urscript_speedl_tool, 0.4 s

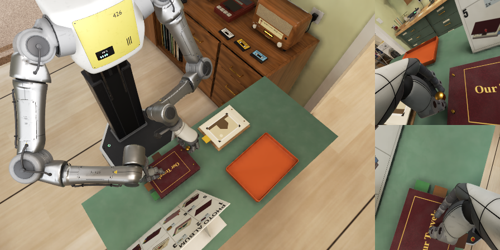R -109 1052 345, 67 70 23, -66 71 -24, 11, tips 15 31 134, 16 70 135, 7 47 80, -11 44 72. L 15 1040 468, 1 100 -1, -92 1 39, 13, tips 16 -34 134, 26 -64 136, 7 -64 135, -11 -47 60. Base. Camera 1108, 1 87 49, 100 -1 0

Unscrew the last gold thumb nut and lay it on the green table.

speedl(in_tool([0.000, -0.001, 0.000, 0.00, 0.00, 0.00]), a=5) # right
rq_move(196) # right
set_thumb([0.000, 0.000, 0.000]) # right
set_index([0.000, 0.000, 0.000]) # right
set_middle([0.000, 0.000, 0.000]) # right
set_ring([0.000, 0.000, 0.000]) # right
speedl(in_tool([-0.108, 0.112, 0.055, -0.01, -0.01, 0.30]), a=5) # left
rq_move(255) # left
set_thumb([0.000, -0.003, -0.001]) # left
set_index([0.000, 0.002, -0.002]) # left
set_middle([0.000, 0.003, -0.002]) # left
set_ring([0.000, 0.000, 0.000]) # left
set_base([0.000, 0.000, 0.000])
